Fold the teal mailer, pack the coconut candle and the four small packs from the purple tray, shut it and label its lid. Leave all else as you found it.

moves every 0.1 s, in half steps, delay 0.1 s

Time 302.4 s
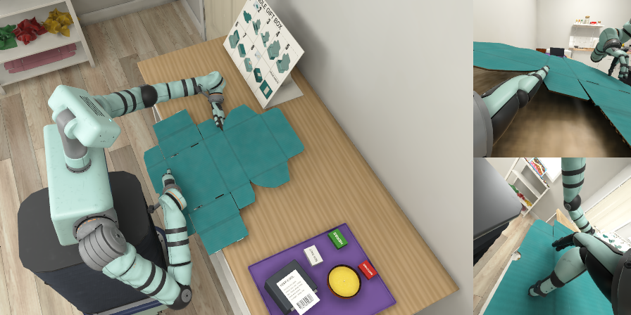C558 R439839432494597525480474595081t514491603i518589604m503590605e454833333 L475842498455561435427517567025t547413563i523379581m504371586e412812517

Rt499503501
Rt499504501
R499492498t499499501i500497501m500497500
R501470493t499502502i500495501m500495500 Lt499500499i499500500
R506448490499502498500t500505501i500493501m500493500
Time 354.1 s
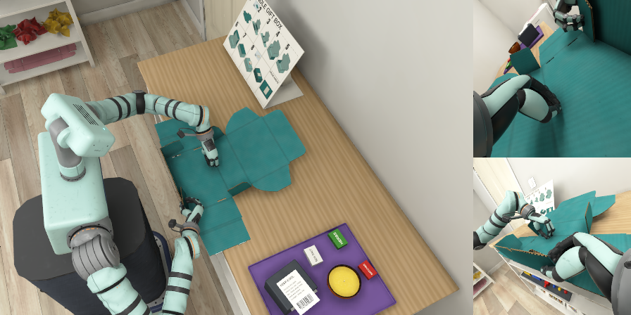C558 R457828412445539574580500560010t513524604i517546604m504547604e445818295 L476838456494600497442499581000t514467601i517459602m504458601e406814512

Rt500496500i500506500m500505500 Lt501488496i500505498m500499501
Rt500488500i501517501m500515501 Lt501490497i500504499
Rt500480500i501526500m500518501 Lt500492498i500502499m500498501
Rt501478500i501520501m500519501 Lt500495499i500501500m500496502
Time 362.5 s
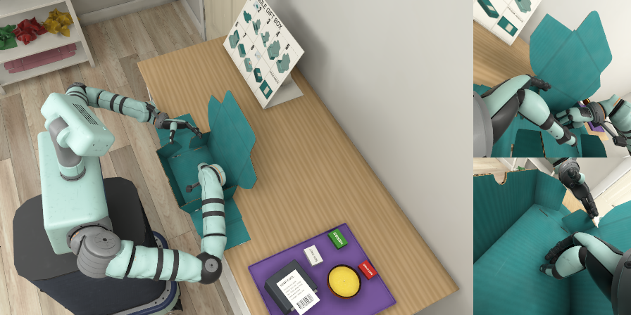C558 R470836439494600499479500598010t515528605i517550605m503550605e479800344 L454813466542500409410483459081t512517600i517407603m506405602e345813518

Rt500496501i501500500m500510505 L481510485504500494500t500503498i500493495m495496497
L485512487506500490500t501500500i500496498m495499499e482526473
Rt499496501m501511505 L491512491506500486500t500501500i501495497m495498499e483546457
Rt499497501 L498514496507500483500t500497502i500504502m497502502e488560445
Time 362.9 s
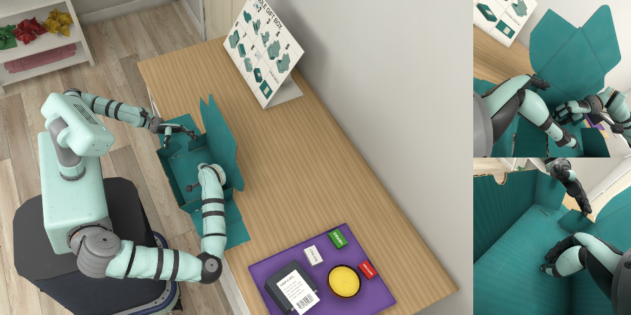C558 R470836439494600498479500598010t515528605i518550605m503550605e479800344 L450815464542500409409492458081t513518599i517405602m504402601e341818512

Rt498497501 L506512504506502486500t500495503m499505503e498554452
L511508508504502491500t500493503i500506502m500508504e507538465
Rt497497500 L514508511503500492500t499493503i500507502e511530472
L514508511503500492500t499491503i500508502m498507502e512530471
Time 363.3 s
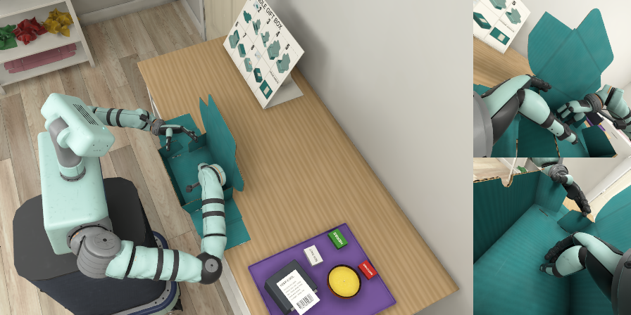C558 R470836438494600499479500598009t515528605i518550605m503550605e479800344 L452817465541500409409503459081t514512602i517412604m506409605e341827504

R497520495499500503500t496497500 L513508509504500491500t498489502i500509501m498510501
L513510504505500488500t499496501i500506501m497501500
Rt495497500 Lt499488502i500511501m497503500
Lt499475502i500520500m497509500
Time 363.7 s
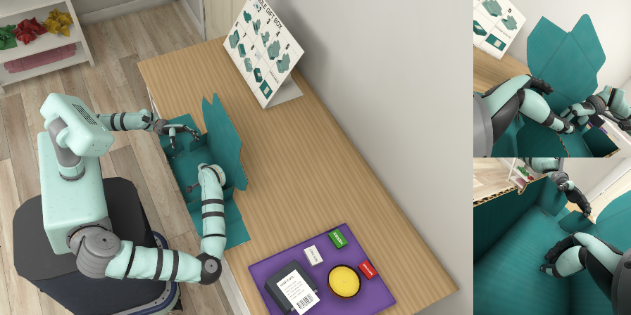C558 R470836438494600499479500598010t514528605i518550605m503550605e479801344 L454818466541500409409511459072t516503605i517421606m507415605e343833498

Rt495498500 Lt498472501i500521499m497512500
Lt499477499
L502504499t500483495i500511497m497510499
Lt500486493m498514498
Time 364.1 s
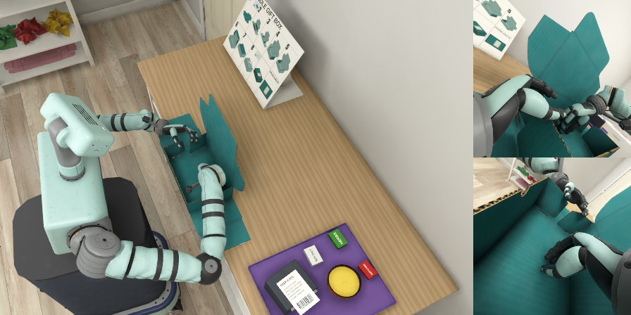C558 R470836438494600499479499598010t513527604i518550605m504550605e479801344 L454818466541500409409511459027t515475605i517442605m506427605e343833498

L500504500500500500500t499498497i500500499m498510499
Rt496499501 Lt498504499i500496501
R497514495t496496500i500504500m500515504 L502502499t497513503i500492502m499499501
R498484492t496492500i500507500m500519504 Lt497514503i500492502m499498501
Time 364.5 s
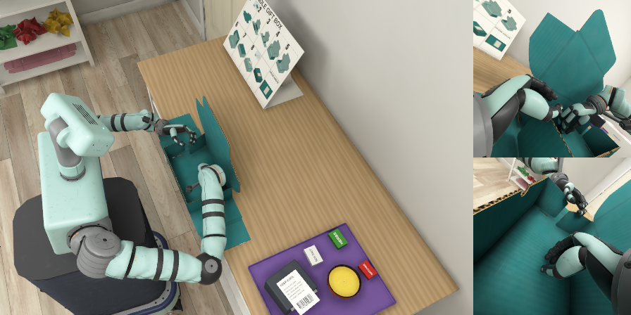C558 R470836438494600499479500598010t512528605i518550605m504551605e479800344 L454818466541501409409511459019t517470602i517441604m505436605e343833498

R500448487499502503500t497490500m501520503 Lt497514502i500493501m499497500
R507416474511514499500t501496500m500508500 Lt496512501i500495500m499497500
R512406458521528496500t503500500m500493497 Lt496511501i500496500
R515412441527536495500t503502500m499489497
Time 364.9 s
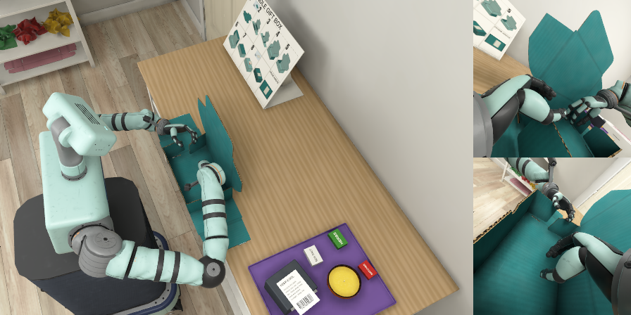C558 R472822433496600507489493599029t510520605i518557605m504566608e481793335 L455818466541501409409511459034t518480604i517434605m505432605e343833499

R515428428531536495500t502500500i500502500m500492498 Lt495508500i500498500
R512466411532522497500m500497499 Lt495507500m499499500
R505504399531506500500t501498500i500503500m500501499e427540364 Lt495507500i500499500
R501528390531498500500e402540359
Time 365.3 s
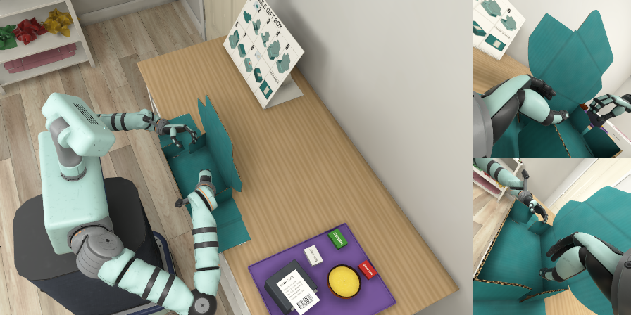C558 R475813415501595530505470595025t512521605i518559605m504559605e471795309 L454818466541501409409511459039t518484605i518432605m505431605e343832499

R498538385531498500500t500497500i500502500m500502500 Li500499500
R495540384531498500500i500502500m500502500
R496542386531496500500t500497500i500502500m500502500e367526404
R497542387531496500500i500502500m500502500e355564438
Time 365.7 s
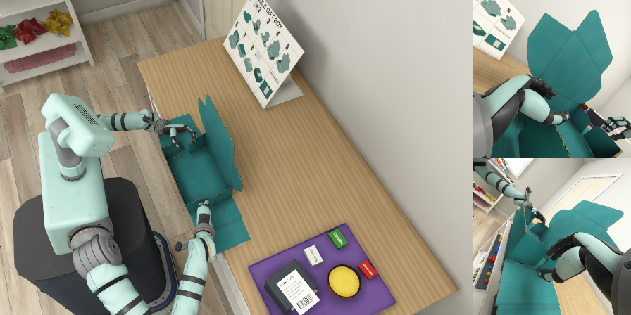C558 R474821391501585552503448585031t512518605i518561605m503561605e444799283 L454818466541501409409511459042t518486605i518431605m505431605e343833499

R499542386531498500500t500498500i500502500m500502500e354582468
R499540386531498500500t500497500i500502500m500503500e368574490
R500540388533498499500m500502500e389570511
R500540388533498499500t500497500i500503500m500503500e408574535
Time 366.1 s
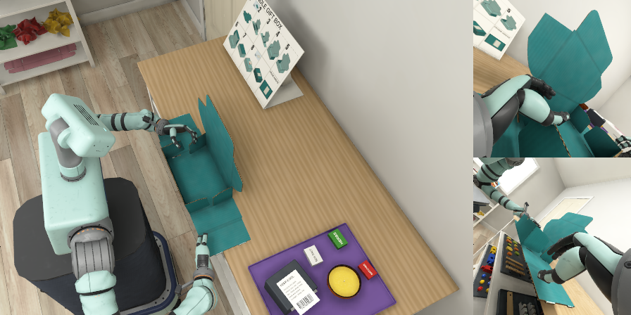C558 R474830367501570572501428570036t512515605i518563605m503564605e415816280 L454818466541501409409511459042t518486605i518431605m505431605e343833499

R497538396530498501500e434570547 Lt495504500
R495524437516498501500e467542532
R498510479504498500500e493514513
Re501502502
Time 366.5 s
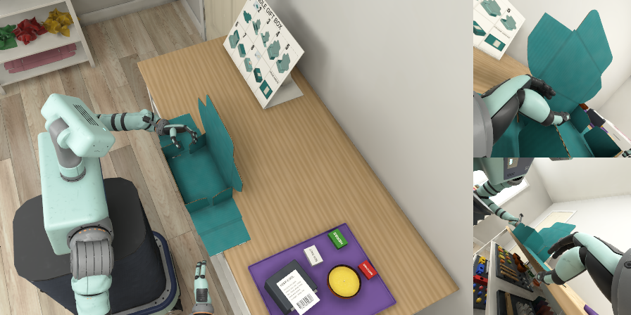C558 R473835352500559581500419559040t512514605i518566605m503566605e406826287 L455818466541501409409511459043t518487605i518431605m505431605e343833499

hold
hold
hold
R496496502
hold
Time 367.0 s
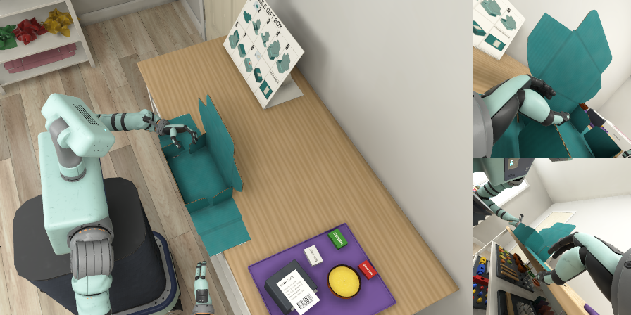C558 R473835352500559581500419559040t512513605i518566605m503566605e406826287 L455818466541501409409511459043t518486605i518431605m505431605e343833499

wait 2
L498506501
L498508501t495502499i500502500m498502500
Lt494502499m499503500
L497510499t493502499
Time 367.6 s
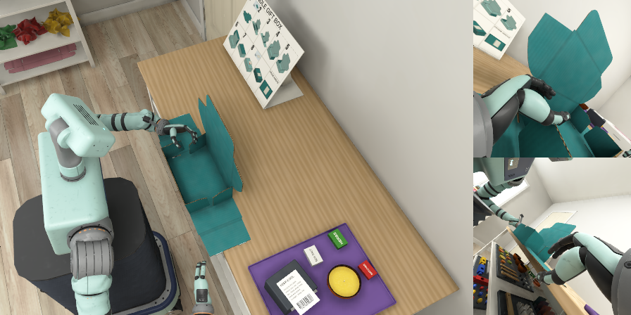C558 R473835353500559581500419559040t512513605i518566605m503566605e406826287 L454818466541501409409511459040t519485604i518432605m505432605e343833499

Lt492504500m498502500
Lt490506500
Lt489507500
Lt488508500
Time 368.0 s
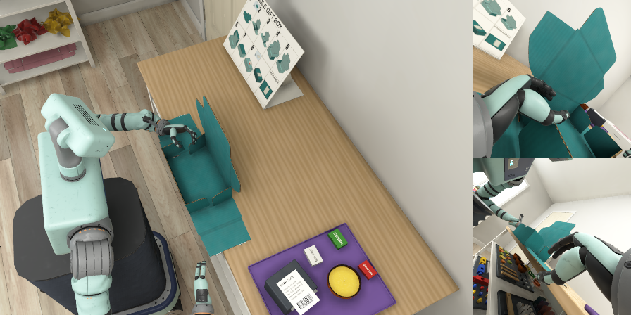C558 R473835353500559581500419559040t512513605i518566605m503566605e406826287 L454818466541501409409511459038t518484604i517433605m505434605e343833499

Lt487508499m497500501
Lt486508499
Lt486508498
Lt486509498m497499500
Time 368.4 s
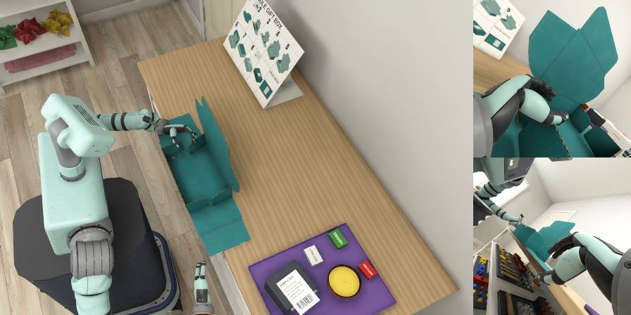C558 R473835352500559581500419559040t512513605i518566605m503566605e406826287 L454818466541501409409511460038t516485605i517433605m504435606e343832499

R499496503 Lt486508498i500502500m496500500
Lt485508498
Lt491503499i500502500m498501500
Lt497497500i500502500m500502500
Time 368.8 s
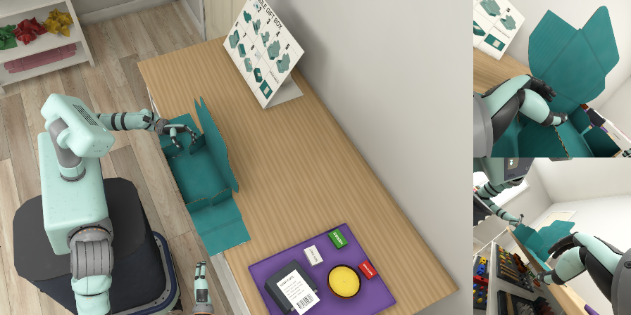C558 R473835353500559581500419559040t512513605i518566605m503566605e406826287 L454818466541502409409511460037t514485605i517435605m503436606e343832500

Lt499490498i500506499m500503499
Lt498490498i500508499m500504499
Lt497497499i500506499m499503499
Lt497503500i500501500m498501499
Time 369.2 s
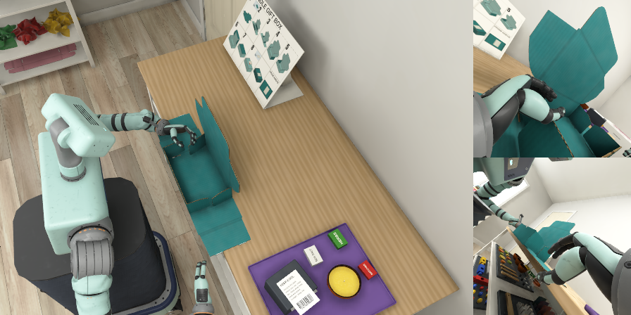C558 R473835353500559581500419559040t512513605i518566605m503566605e406826287 L454819466541501409409511459021t516473603i517442604m505438605e343833498

Lt497507502i500498501m498501500
Lt496508501i500497501m498500500
Lt496508501
Li500498500
Lt496507501
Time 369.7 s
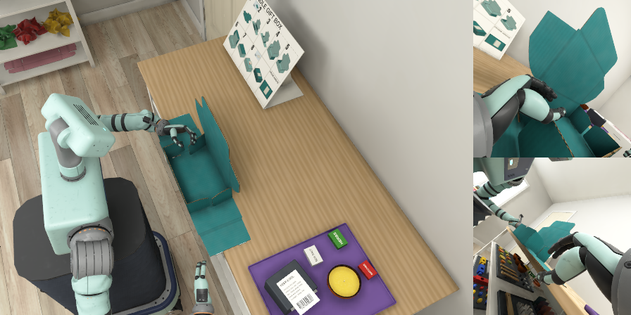C558 R473835353500559581500419559040t512513605i518566605m503566605e406826287 L454819466541501409409511459026t517477604i517439605m505437605e343833498

R501502502 Lm499500500
R510530506504500500500e509528527 Li500499500
R522558509507498501500e522544547
R529570512509498500500 L500506500t495505500
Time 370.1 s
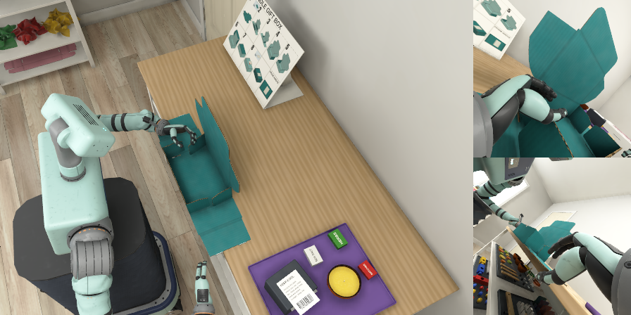C558 R475840353499557582500418557040t512513605i518566605m503566605e408831292 L454819466541501409409511459029t518479604i518438605m505436605e343833498

R530566519509496500500e537536551
R526544534504494500500e540534554
R523520551500492500500e539524543
R513506556497494499500e528516533
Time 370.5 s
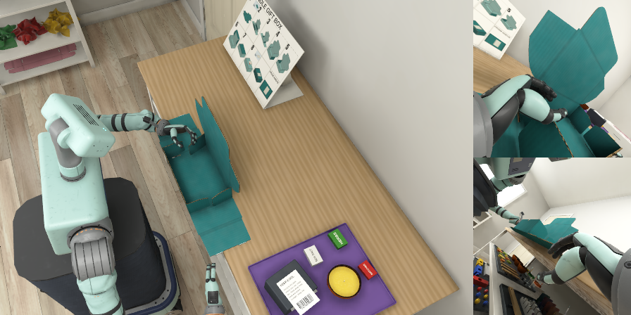C558 R481852359496552585498415552040t512513605i518566605m503566605e417838303 L455819466541501409409511459030t518479604i518438605m505437605e343833498

R501498551497496499500
R496466536497498499500
R494436519496500500500
R494420510496502500500 Lt495505500
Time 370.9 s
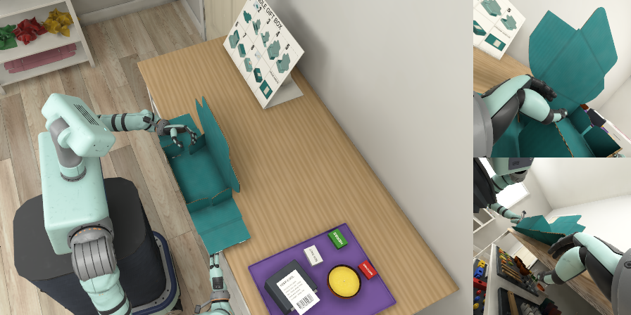C558 R482848369493554584496416553040t512513605i518566605m503566605e418838304 L455819466541501409409511459030t518479604i518438605m505437605e343833498

R496416509497500499500 Lm498500500
R495414516495498498500
R490414525493496499500
R486412538488494499500
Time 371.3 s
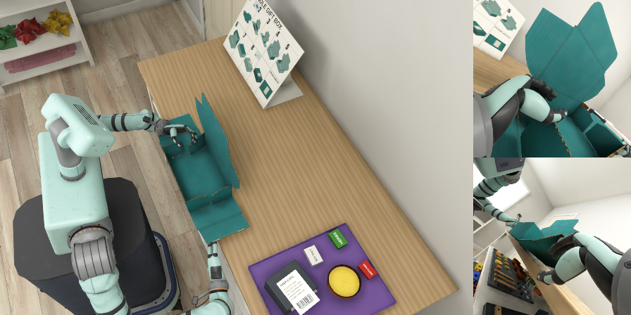C558 R481830372493558581495419558039t512513605i518566605m503565605e421834299 L455818466541501409409511459031t518480604i518438605m505435605e343833498

R483412551483492497500
R480418566478488496500
R475426580470484495500
R471440593462480492500
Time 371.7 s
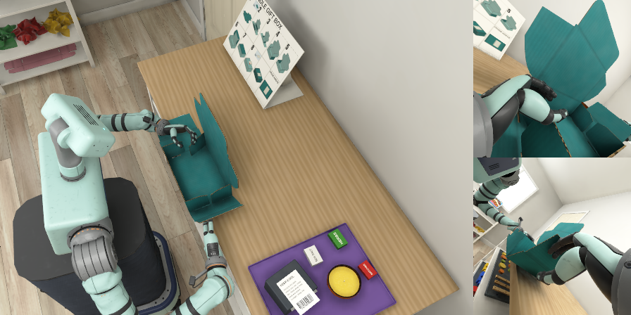C558 R477813384488570570489429569039t512513605i518566605m503565605e439824296 L455819466541501409409511459031t518480604i518438605m505436605e343833498

R467456599456480488500
R470476600450480485500e632414568
R472498597444482481500m500502501e625412594
R480522580437484478500e603412603
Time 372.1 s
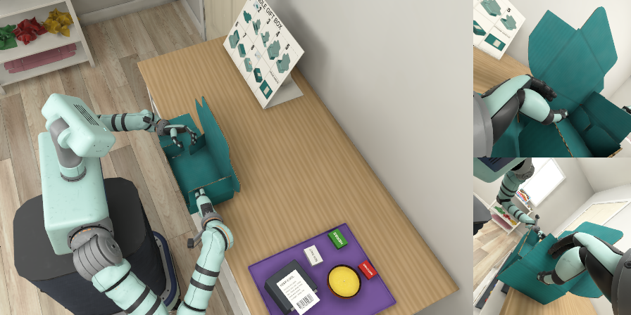C558 R471807405487591539471459587039t512513605i518565605m503565605e467805310 L455819466541501409409511459031t518480604i518438605m505436605e343833498

R490542556438488475500e574424599
R505556533456494479500
R517564516479500488500i499502500m500501500
R519564506
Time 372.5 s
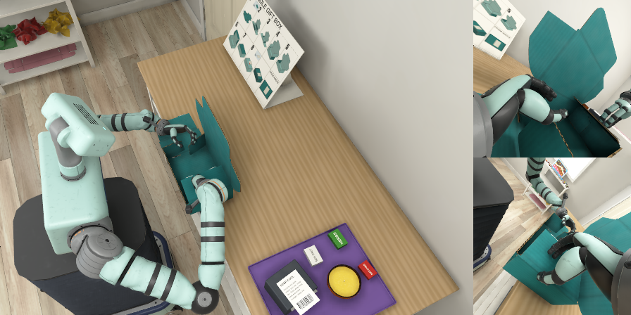C558 R471817414499600501462499592040t512513605i518565605m504566605e477797325 L454819466541501409409511459031t518480604i518438605m505436605e343833498

R515564504i499500500
R510562502
R505558502t500503500i501500500m499500500
R503534501t500505500
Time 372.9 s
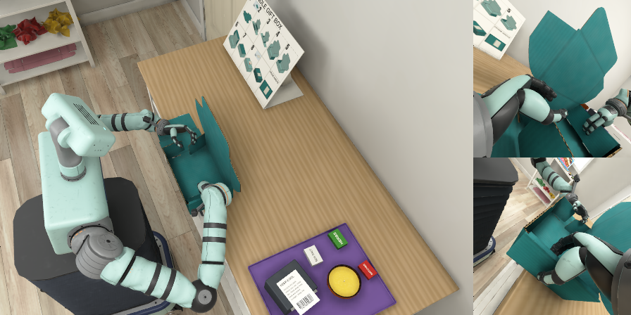C558 R474831415500600500462500593041t512513605i517567605m504567605e474805325 L455819466541501409409511459030t518480604i518438605m505436605e343833498

R500510500t500501500m500499500
R498500501500500500500t501513498i499490499m501494499
Rt502525492i499481496m501489497
Rt504534486i499475493m500486496
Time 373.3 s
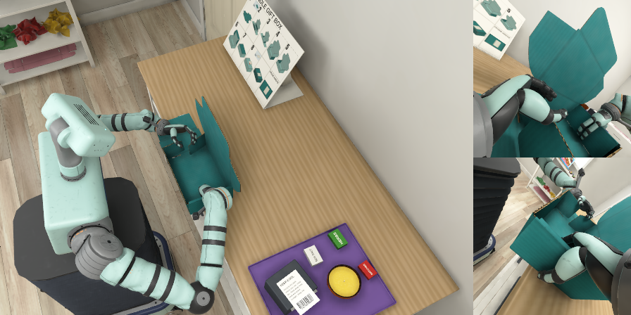C558 R474834415500600500462500593033t513519604i518564605m504565605e473806325 L455819466541501409409511459030t518480604i518438605m505436605e343833498

R498498501m500491497
R499496498t504531486i500479493m500490498
R499496498t504531486
R499496498i499481493m500491498
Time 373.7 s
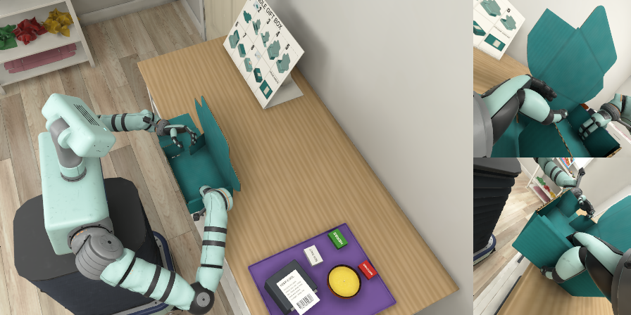C558 R475835414500600500462500593015t513527602i518554603m504555603e473806324 L455819466541501409409511459031t518480604i518438605m505436605e343833498

R499494498t503528486i498483493m500492498
R499494498t502525488i498485494m500494499
R501494497
R501494497t504525487i501483493m500492498
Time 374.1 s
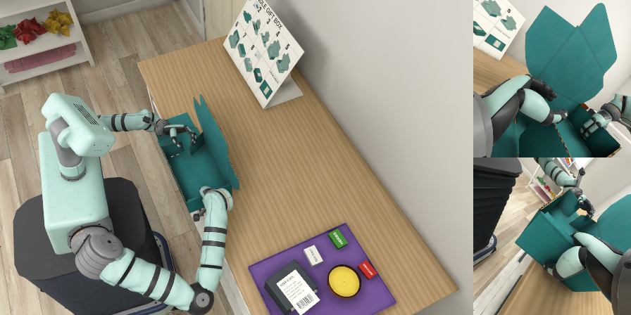C558 R475835414500600499462500593004t512534602i514549603m503551603e473806324 L454819466541501409409511459032t517481604i518438605m505436605e343833498

R501494497t505526486i503481492m501490496
R503494496i503480492
R502494495
hold
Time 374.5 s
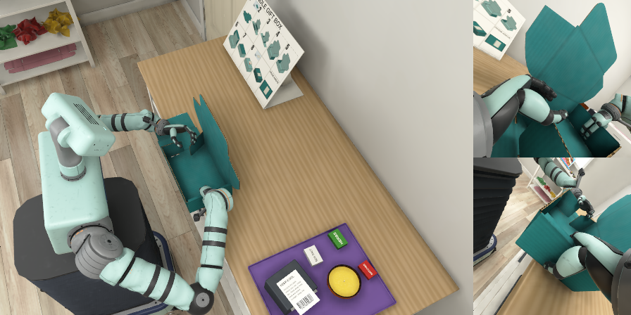C558 R475834414500600500462500593004t513534602i517550604m504551603e473806324 L454819466541501409409511459032t517481604i518438605m505436605e343833498

Rt504526486i500480490m500489495
R501496497
hold
R499498498 L499506498
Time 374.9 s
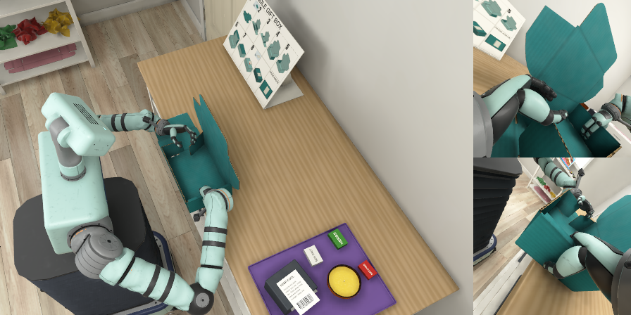C558 R475834414500600500462500593003t513534602i519549604m505551604e473806324 L454819466541501409409511459032t517481604i518438605m505436605e343833498

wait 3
R499498498
Ri497481491m499489494
hold
hold
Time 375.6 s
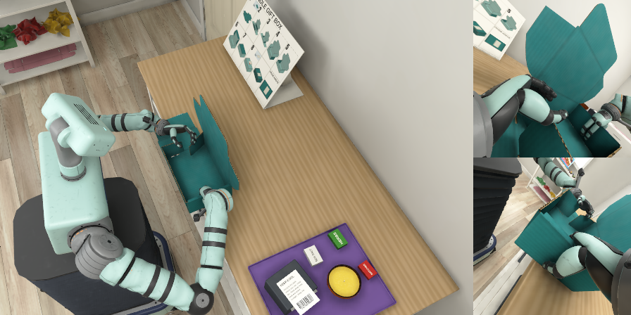C558 R475834414500600500462500593003t513533603i520549604m504550603e473806323 L454819466541501409409511459032t517481604i518438605m505436605e343833498

Rt503525487i497482491
Rt501513495i498491497m501495498
Rt500500499i501500500m501500500
Rt500499500i501501500m500501500
Rt500499500i501502500m500502500
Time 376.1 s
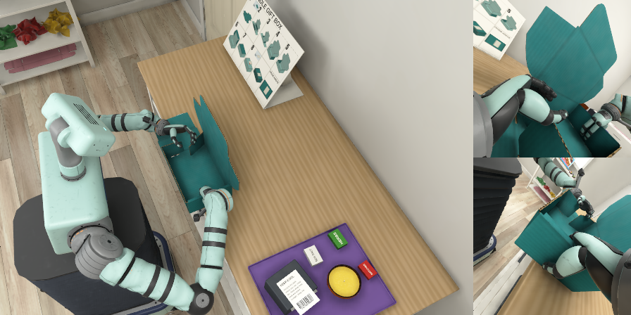C558 R475834414500600500462500593007t513532603i520550605m504552604e473806324 L454819466541501409409511459032t517481604i518438605m505436605e343833498

Rt500499500i500502500m500502500
Rt500497500i500503500m500503500
Ri500503500m500503500
hold
